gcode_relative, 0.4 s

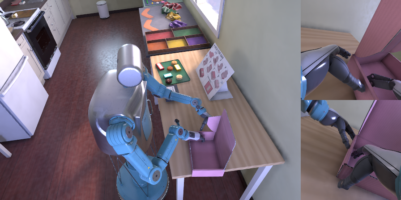R 414 32 28, 3 31 -95, 100 -3 3, 96, tips 15 -8 123, 21 104 124, 4 106 126. L 520 68 57, -10 -85 -52, -99 2 15, 96, tips 14 15 122, 21 -106 124, 4 -106 125. Base. Camera 314 -747 1166, -14 70 -70, 99 10 -9

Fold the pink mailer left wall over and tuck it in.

T1 G91 G1 X1.1 Y-16.5 Z0.5 A0.0 B-1.5 C3.3 S92.0
T1 M100 (thumb) -0.3 -3.3 0.9
T1 M100 (index) -0.6 -1.5 1.3
T2 G91 G1 X4.4 Y12.0 Z1.9 A0.1 B-0.4 C2.8 S96.0
T2 M100 (thumb) -0.6 3.4 -1.2
